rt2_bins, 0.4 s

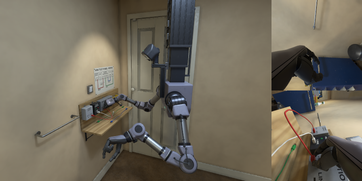R 668 -409 956, 71 -17 -68, 49 82 30, 2, tips 14 35 125, 21 59 126, 5 45 63, -12 43 56, -28 40 51. L 459 442 996, 38 65 -66, -92 32 -22, 16, tips 15 -25 124, 22 -68 126, 5 -43 74, -11 -40 66, -27 -38 59. Base. Camera 295 1108 1532, 1 -97 -24, -100 -1 0

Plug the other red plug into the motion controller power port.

0 128 128 128 128 128 128 253 127 128 127 128 128 128 128 128 128 128 128 128 128 128 128 128 128 128 128 128 128 213 128 128 128 128 128 128 128 128 128 128 128 128 128 128 128 128 128 128
